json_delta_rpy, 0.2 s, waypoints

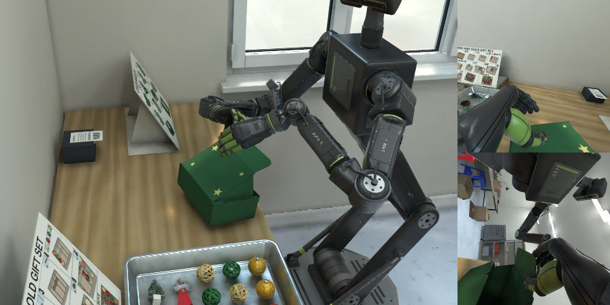R 439 -19 979, 20 93 -30, -76 34 55, 32, tips 15 23 125, 22 71 125, 4 70 126, -13 71 121, -28 73 110. L 503 138 1060, 41 -56 -72, -88 -44 -16, 42, tips 15 -8 125, 21 -63 126, 4 -68 125, -12 -74 122, -27 -88 109. Base. Camera 802 1416 1791, -20 -84 -51, -98 22 2

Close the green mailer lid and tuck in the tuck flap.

{"right": {"position": {"x": 0.1, "y": 0.3, "z": -0.3}, "rotation": {"roll": -0.2, "pitch": -0.4, "yaw": -0.1}, "grip": 0.18, "thumb": {"thumb_x": -3.9, "thumb_y": 5.0, "thumb_z": -0.9}, "index": {"index_x": 0.1, "index_y": -4.7, "index_z": -0.8}, "little": {"little_x": 0.1, "little_y": -0.1, "little_z": 0.0}}, "left": {"position": {"x": 13.1, "y": -6.3, "z": -5.6}, "rotation": {"roll": 7.1, "pitch": 3.3, "yaw": -1.8}, "grip": 0.28, "thumb": {"thumb_x": 0.0, "thumb_y": -10.0, "thumb_z": 0.0}, "index": {"index_x": 0.0, "index_y": 5.0, "index_z": 0.0}, "middle": {"middle_x": 0.0, "middle_y": 10.0, "middle_z": 0.0}, "ring": {"ring_x": 0.0, "ring_y": 12.0, "ring_z": 0.0}, "little": {"little_x": 0.0, "little_y": 12.0, "little_z": 0.0}}}
